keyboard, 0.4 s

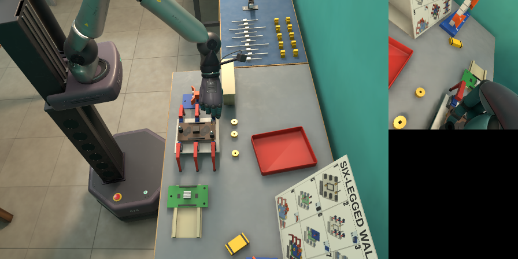R -16 841 658, 0 100 0, -4 0 -100, 4, tips 15 32 124, 16 59 126, 6 44 66, -10 42 59, -21 41 53. Base. Camera 972, -9 81 58, 99 12 0

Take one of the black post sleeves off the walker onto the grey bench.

> d58 f56 w5 x4
